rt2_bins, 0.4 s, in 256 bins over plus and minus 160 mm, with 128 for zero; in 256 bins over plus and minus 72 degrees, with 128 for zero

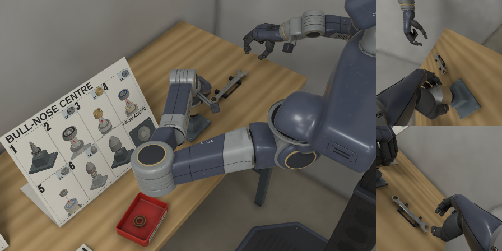R 428 -239 152, 28 -2 -96, 95 17 27, 32, tips 15 23 125, 23 70 126, 6 71 125, -10 41 66, -22 39 60. L 466 50 113, 30 1 -95, 1 100 1, 48, tips 15 -15 124, 22 -77 125, 4 -79 126, -13 -74 122, -28 -73 109. Base. Camera -100 815 1077, 41 -53 -75, -79 -61 0

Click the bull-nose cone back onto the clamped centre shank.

0 128 128 128 128 128 128 170 128 128 128 128 128 128 128 128 128 128 128 128 128 128 128 128 128 116 128 128 128 166 128 128 128 128 128 128 128 128 128 128 128 128 128 128 128 128 128 128
